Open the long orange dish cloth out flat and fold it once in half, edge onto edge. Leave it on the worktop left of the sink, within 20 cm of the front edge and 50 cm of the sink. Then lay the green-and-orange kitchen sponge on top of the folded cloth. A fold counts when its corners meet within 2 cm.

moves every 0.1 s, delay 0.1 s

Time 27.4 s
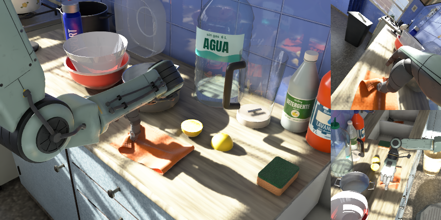C534 R471652458491599511439486578047t519511649i520601650m508553590r487549580e449582364

R485494507
R485492507
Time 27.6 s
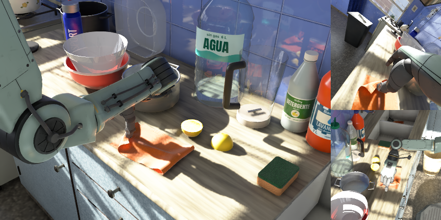C534 R467650460491599511439486578047t519511649i520601650m508553590r487549580e448582363

R485492507
R487493506
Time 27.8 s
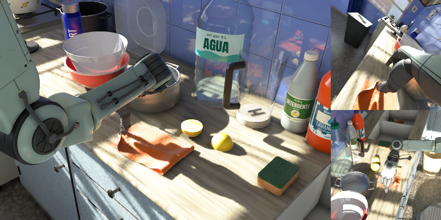C534 R464649461491599511439486578047t519511649i520601650m508553590r487549580e447582363

R492496503
hold
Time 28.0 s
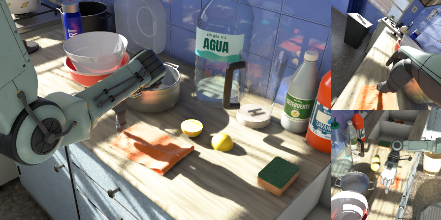C534 R461647462491599511439486578047t519511649i520602650m508553590r487549580e446583363

R500500500
hold
R502498500t500498500i500502500
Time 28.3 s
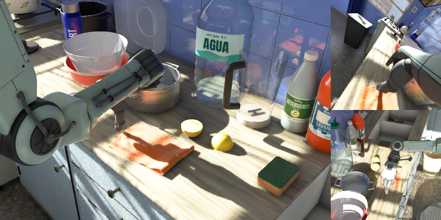C534 R461647462491599511439485578047t519511649i520601650m508553590r487549580e445583362

R507487497t500495500i500505500
R513475494t500492500i500508500
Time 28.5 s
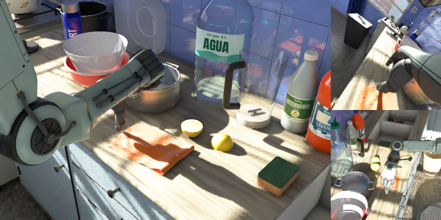C534 R461647462491599511439485578048t519510649i520602650m508553590r487549580e446583363

R522474489t500490500i500510500
R528480487500501500500t500489500i500510500
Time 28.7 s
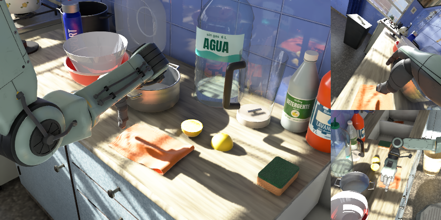C534 R464641461491599512439485578054t519506649i519607650m508553590r487549580e446583362

R523489490499507500500t500489500i500509500
R516497493498513500500t500490499i500509499
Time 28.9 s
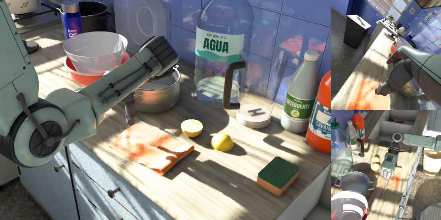C534 R470637458491599512440485578066t519499649i519614650m508553590r487549580e447583362

R522500490498516500500
R535499484498517500500
